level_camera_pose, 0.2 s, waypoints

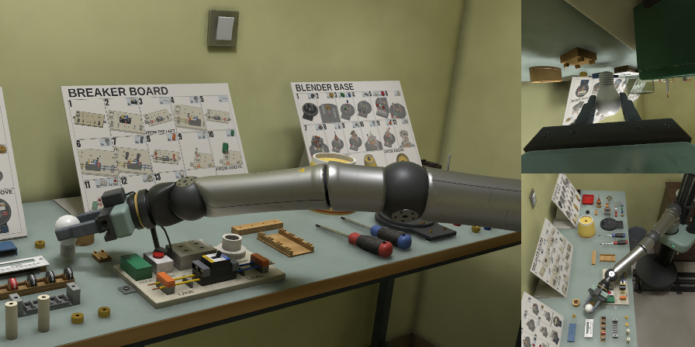R -302 435 1104, -95 32 -3, 3 0 -100, 43. Camera 500, 2 27 96, 100 -9 0
R425609526405532497503500400043

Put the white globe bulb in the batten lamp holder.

R426606526405531497503500400040
